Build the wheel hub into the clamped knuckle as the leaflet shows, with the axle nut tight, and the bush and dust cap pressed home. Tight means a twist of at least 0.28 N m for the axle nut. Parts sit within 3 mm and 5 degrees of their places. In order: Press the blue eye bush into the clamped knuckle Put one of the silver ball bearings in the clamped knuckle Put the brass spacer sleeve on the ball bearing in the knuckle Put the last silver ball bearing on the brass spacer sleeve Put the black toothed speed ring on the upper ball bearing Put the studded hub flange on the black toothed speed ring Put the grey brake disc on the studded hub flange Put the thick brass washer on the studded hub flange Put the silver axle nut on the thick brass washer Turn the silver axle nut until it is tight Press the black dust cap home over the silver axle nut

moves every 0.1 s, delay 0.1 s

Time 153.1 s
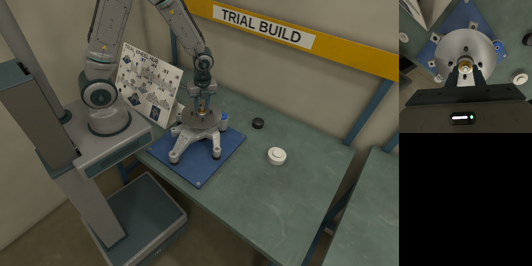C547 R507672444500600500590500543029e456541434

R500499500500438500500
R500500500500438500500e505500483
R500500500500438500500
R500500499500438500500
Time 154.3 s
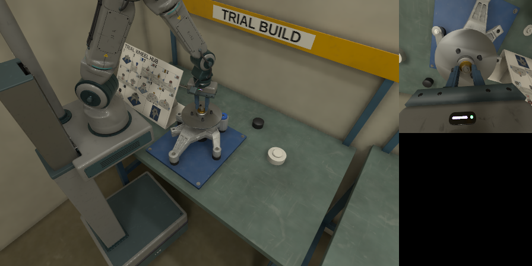C547 R506672444500600500400500508029e461543415

R500499500500438500500
R500500500500438500500
R500500499500438500500
R500500500500439500500
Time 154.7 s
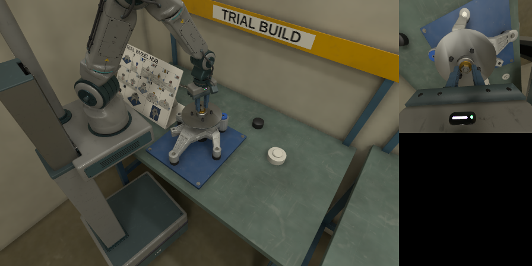C547 R506672444500600500430500428029e464545407

R500500500500439500500e508510475
R500500500500440500500
R501500500500450500500
R500500500500463500500
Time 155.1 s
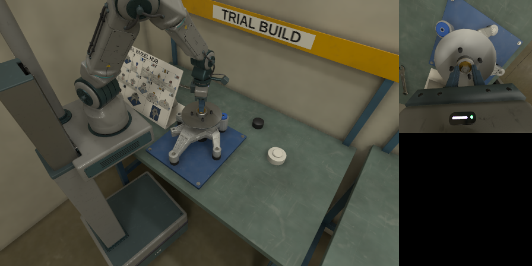C547 R506672443500600500507500400029e467549398

R500500501500480500500
R500500500500495500471
R500500500500512500500
R500500499500526500500
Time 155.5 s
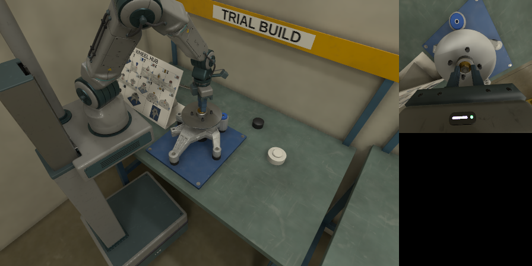C547 R506672444500600500530500405018e467549397

R500500499500542500500
R500501499500554500500
R500501499500561500500
R500501500500563500500
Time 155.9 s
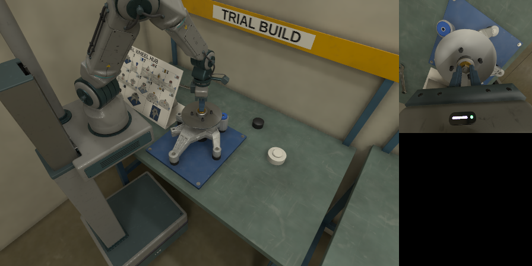C547 R506672444500600500459500409018e465546405

R500501500500563500500
R500501500500562500500
R500501500500561500500
R500501500500562500500
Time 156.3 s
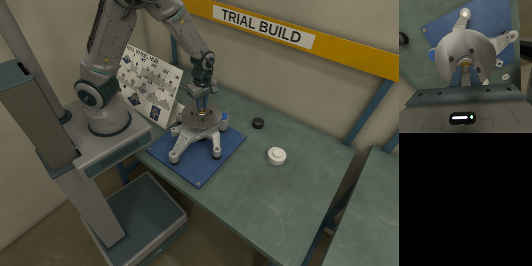C547 R506672444500600500407500463018e462543414

R500501500500562500500
R501501500500562500500e497498514
R501501500500562500500
R501501500500562500500
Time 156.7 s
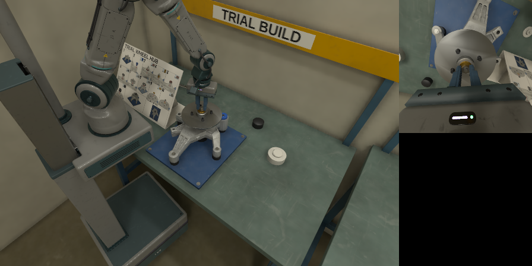C547 R506672444500600500412500548018e460542420

R501501500500562500500
R501501500500562500500
R501501500500562500500
R501501500500561500500
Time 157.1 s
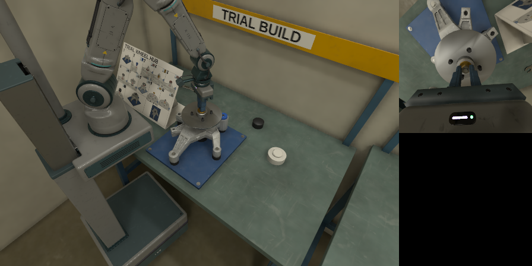C547 R506672444500600500480500598018e458541427

R501501499500561500500
R501501499500562501500
R501501499500562501500
R501501499499562500500
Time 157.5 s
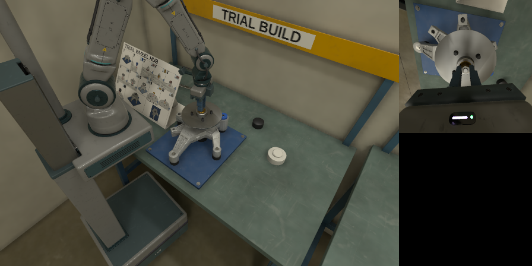C547 R506672444500600501562500579018e456541433

R501501499499562500500
R501501499499560500500e498501512
R501501498499550500500
R500501498500537500500
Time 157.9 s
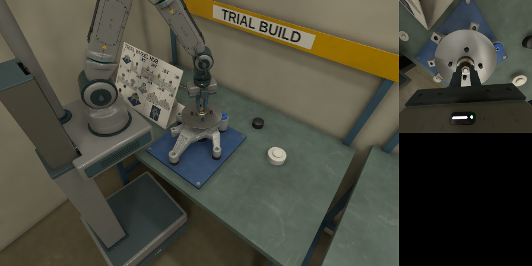C547 R506672444500600500600500506018e455541438

R500501498500520500500
hold
R500501498499501500500
hold
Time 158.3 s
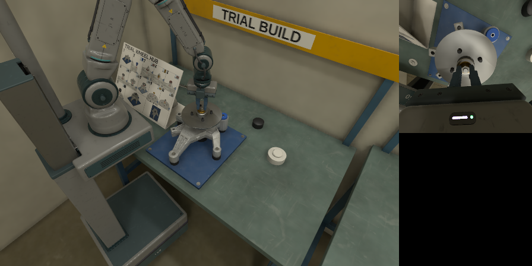C547 R506672444500600500598500480018e455541439

hold
R500500500500500500500
hold
hold
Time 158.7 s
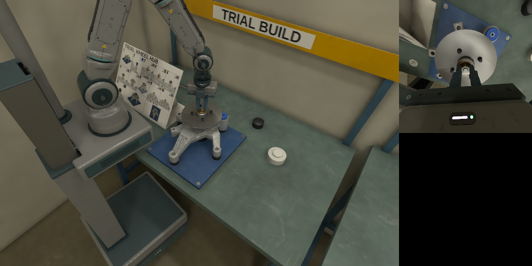C547 R506672444500600500598500479018e455541439

hold
R500500499500487500515
R500501498500473500511
R500501498500456500500
R500500499500445500500
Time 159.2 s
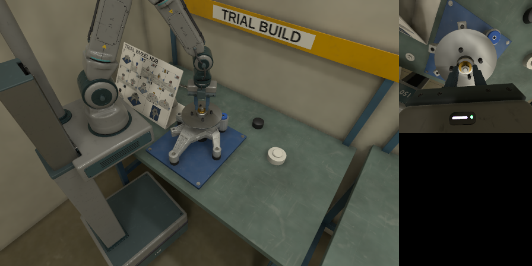C547 R507672444500600500600500504029e456541437

R500500500500439500500
R500500500500438500500
R500500500500438500500
R500500500500438500500
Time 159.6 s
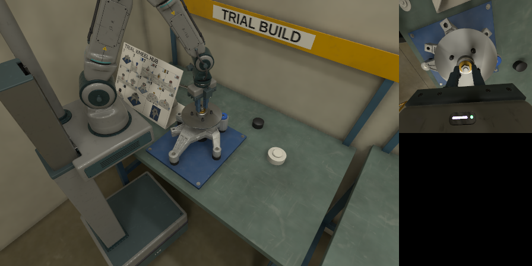C547 R507672444500600500554500584029e457541431

R500500500500438500500
R500500500500439500500
R500500500500439500500e505501483
R500500500500438500500
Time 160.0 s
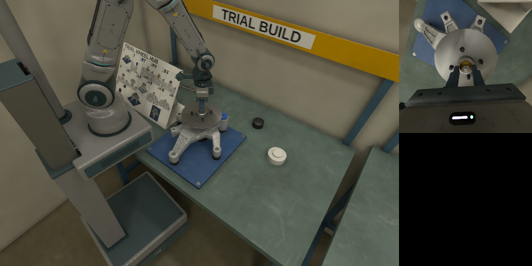C547 R506672444500600500482500598029e459541425

R500500500500438500500
R500500500500438500500
R500499500500438500500
R500500500500438500500
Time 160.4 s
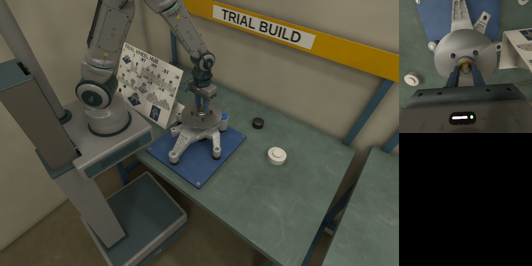C547 R506672444500600500413500549029e460542419

R500500500500438500500
R500500500500438500500e507505480
R501500500500439500500
R501500500500439500500
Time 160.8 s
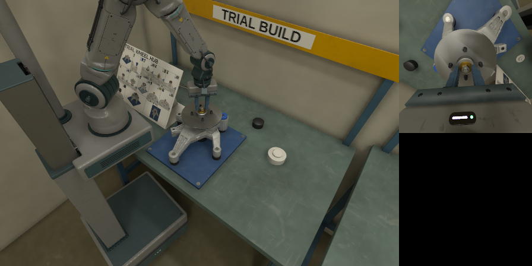C547 R506672444500600500407500464029e463544411

R500500500500438500500
R500500500500438500500
R500500500500438500500
R500500500500440500500
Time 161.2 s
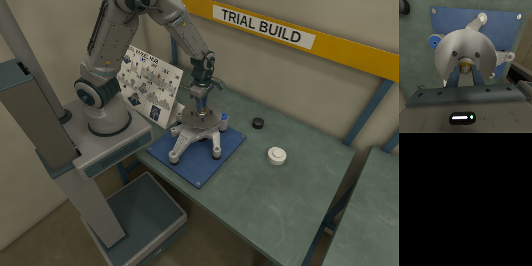C547 R506672444500600500467500406029e466547403

R500500500500451500500e506511477
R500500500500464500500
R500500500500480500500
R500500500500494500471
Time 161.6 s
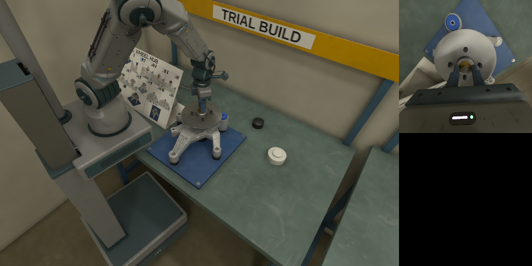C547 R507672444500600500530500405029e468550396

R500500500500511500500
R500500499500526500500
R500500499500543500500
R500500499500555500500
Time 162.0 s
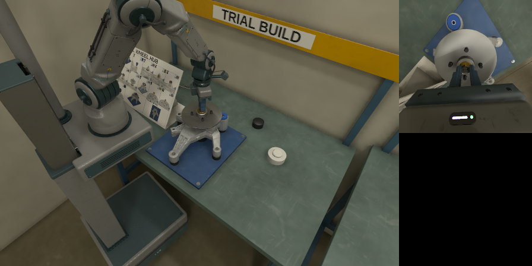C547 R506672444500600500510500400018e466548400

R500500499500561500500
R500500500500562500500
R500500500500562500500
R500500500500562500500
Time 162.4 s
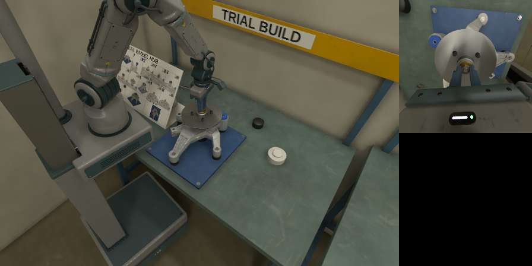C547 R506672444500600500432500427018e463544409

R500501500500562500500
R500501500500562500500
R500501500500562500500
R501501500500562500500
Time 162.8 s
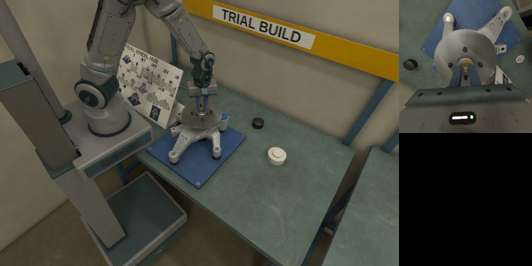C547 R506672444500600500400500506018e461542417

R501501500500562500500
R501501500500562500500
R501501500500562500500e498499513
R501501500500562500500
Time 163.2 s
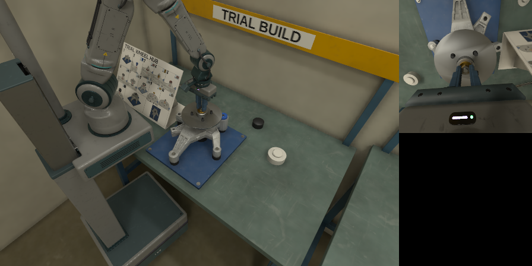C547 R506672444500600500440500580018e459541424

R501501500500562500500
R501501500500561500500
R501501499500561500500
R501501499500562500500
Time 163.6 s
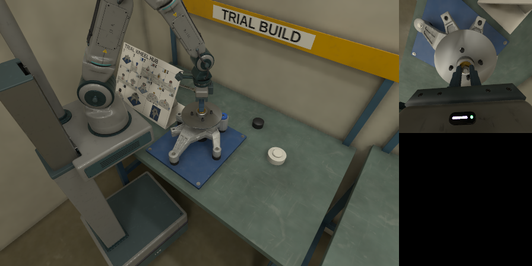C547 R506672444500600500523500597018e457541430

R501501499500562500500
R501501499500562500500
R501501499500562501500
R501501499500560501500
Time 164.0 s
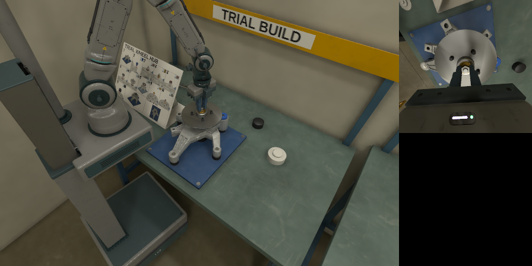C547 R506672444500600500589500545018e456541436

R501501498499550500500
R500501498499537500500
R500501498499520500500
hold
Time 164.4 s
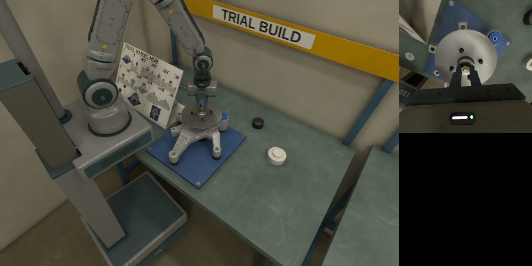C547 R506672444500600500598500483018e455542440

hold
hold
R500500500500500500500
hold
hold
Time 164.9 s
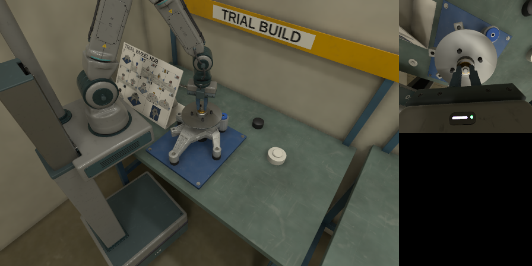C547 R506672444500600500598500480018e455542440

hold
R500500499500488500515
R500501498500474500511
R500501498500458500500
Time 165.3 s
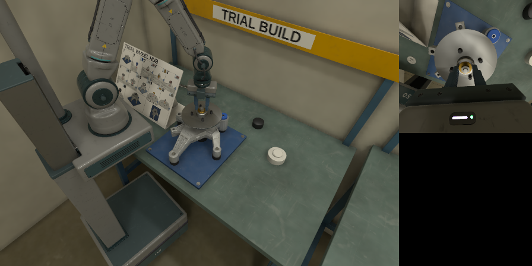C547 R506672444500600500600500496030e455542439

R500500499500448500500
R500499500500442500500
R500500500500441500500
R500500500500440500500
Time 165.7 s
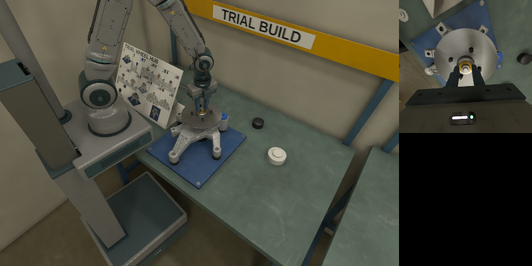C547 R506672444500600500574500567029e457541434

R500500500500440500500
R500500500500441500500
R500500500500443500500
R500500500500452500500
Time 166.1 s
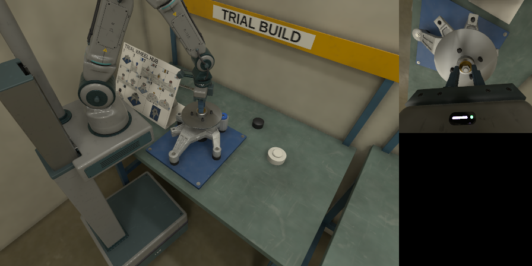C547 R507672444500600500501500600029e458541429

R500500500500465500500
R500500500500481500500
R500500500500495500471
R500500500500511500500
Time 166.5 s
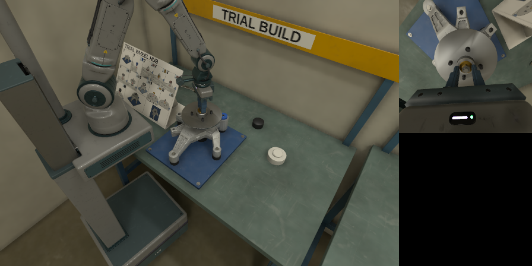C547 R506672444500600500468500595019e459541427

R500500499500525500500
R500500499500540500500e499500506
R500500499500553500500
R500500499500559500500
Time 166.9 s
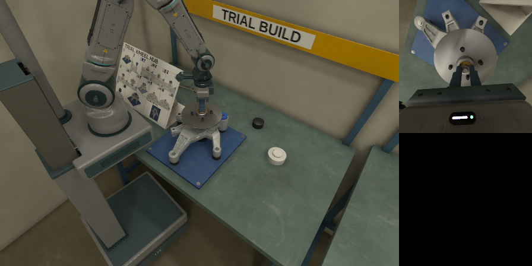C547 R506672444500600500518500598018e458541429

R500500500500558500500
R500500500500491500500
hold
hold
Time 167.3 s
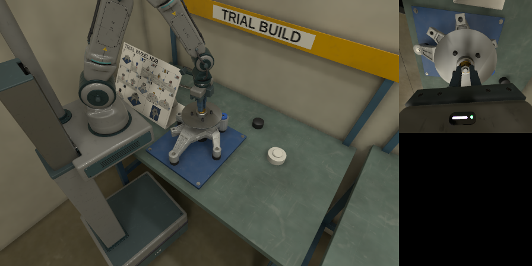C547 R506672444500600500532500595018e458541430

R500500500500498500500
hold
R500500500500500500500
R500500500500504500500
R500500500500510500500
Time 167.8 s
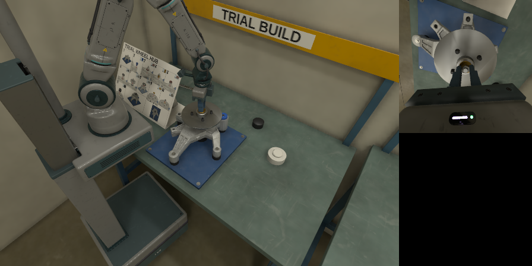C547 R506672444500600500531500595018e458541430

R500500500500514500500
R500500500500514500500
R500500500500509500500
R500500500500505500500
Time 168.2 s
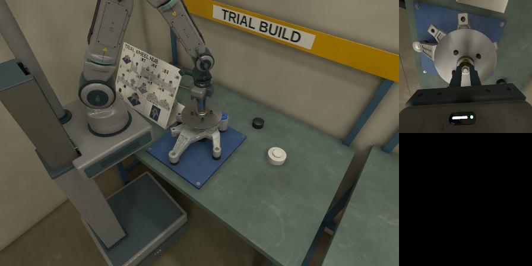C547 R506672444500600500546500589018e457541432

hold
hold
R500500500500501500514
R500500500500501500513
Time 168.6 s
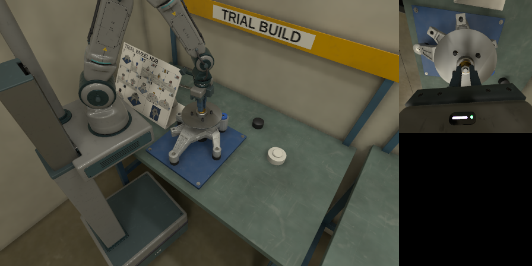C547 R506672444500600500547500588018e457541432

hold
hold
hold
hold
R500487500500500500519
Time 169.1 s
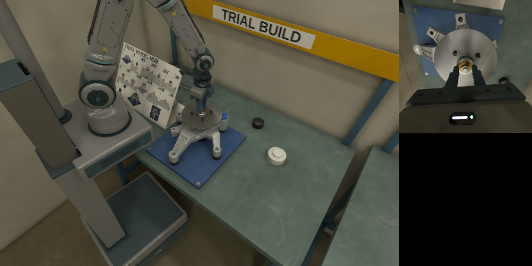C547 R506672444500600500548500588031e457541432

R502474500499499500540
R509468503497492502530
R518472506493484504500
R531483511489475507500
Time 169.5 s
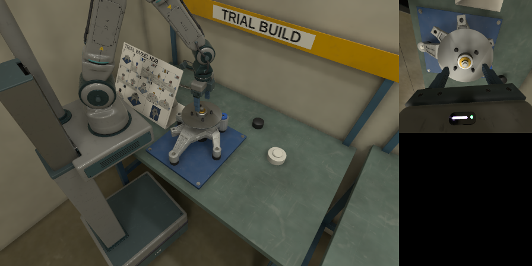C547 R508663445499600498541503591080e452539431

R538494513487469509500
R543500515486465509500
R544500515485464509500
R543499515485465509500
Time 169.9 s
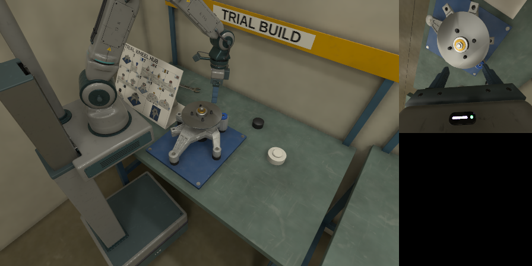C547 R524660450493597477497523597080e466548440

R542499514485465509500
R542502513486465508500e529530520
R542506513486465508500
R540514513486465509500
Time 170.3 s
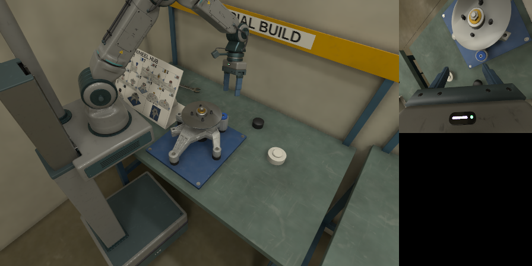C547 R541660455497589455448537577080e479560449

R537522513485464509500
R531526510485464508500
R525526508486464508500
R522528506486465508500
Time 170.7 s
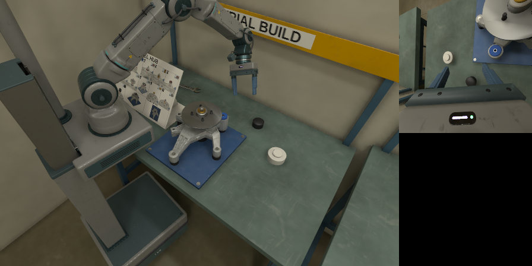C547 R555668460513579440415540534080e486573458

R522532507486464508500
R522537508485464509500
R521539508486464509500
R521541508486464509500
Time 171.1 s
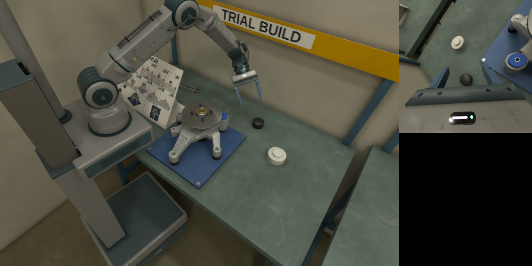C547 R565682463535569436406529480080e489584465

R520541509486465509500e507526510
R519541509487466508500
R517538509488468508500
R512529507491475506500
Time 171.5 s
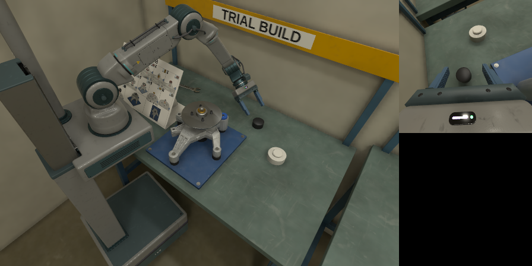C547 R573698466556562445425510435080e492595469

R508520505494483504500
R504511502497491502500
hold
hold
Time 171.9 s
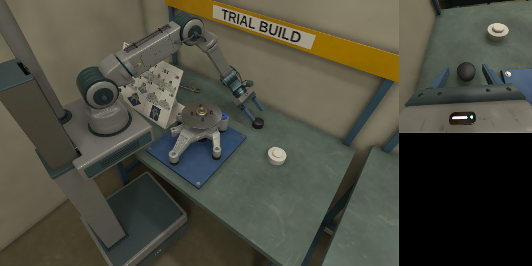C547 R576705468563561452440500420080e492599470

hold
hold
hold
R503509497
R506517495
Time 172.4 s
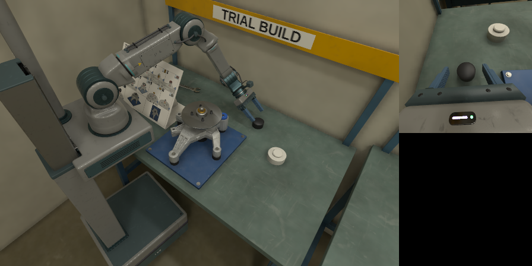C547 R576706468563561453440500420080e493599470

R508522493
R508519495
R505514496
R503508498
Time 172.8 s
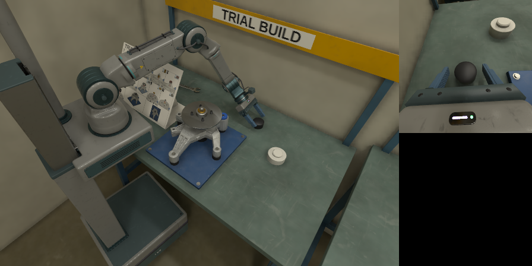C547 R579714466563561453440500420080e495607470

R501503499
hold
hold
R500500500500500500460
R500500500500500500460
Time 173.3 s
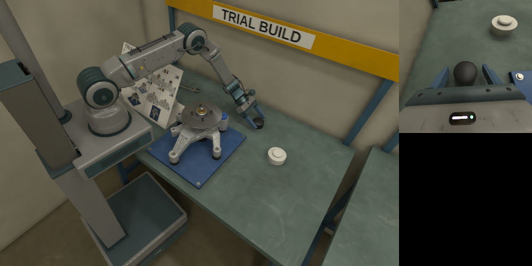C547 R580715465563561453440500420080e495608470

R500500500500500500460
R500500500500500500490
R500498500500500500490
R500487500500500500490
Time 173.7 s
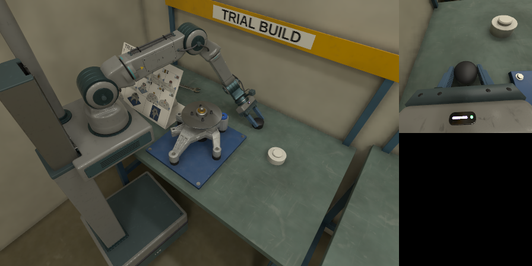C547 R580714465563561453440500420055e495607470

R498474500
R492459499500501500500e493462492
R485450497500503500500e488454491
R480445496500505500500
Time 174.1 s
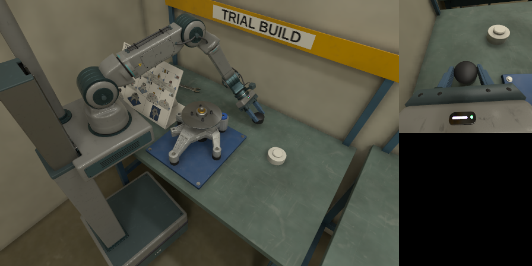C547 R577700465563561452439500421055e492594468

R476446495500505500500
R475446495500505500500
R475446495500506500500
R473447494499506501500
